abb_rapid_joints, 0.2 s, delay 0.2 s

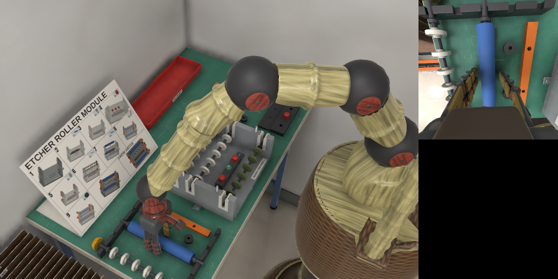R joints -34 35 37 79 0 29 34, 523 333 16, 0 0 -100, -1 -100 0, 56. Torso joints 361. Base. Camera 95 818 1232, 31 -57 -76, -88 -48 0
MoveAbsJ [-34.0,34.8,37.1,79.2,-0.1,28.7,34.5], vmax, fine, tool0;
g_MoveTo 56.5;
Set_torso [360.9];
Set_base [0.0,0.0,0.0];

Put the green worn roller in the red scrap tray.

MoveAbsJ [-34.0,32.6,36.6,80.5,-0.1,30.2,34.5], vmax, fine, tool0;
Set_base [-0.1,0.0,0.0];
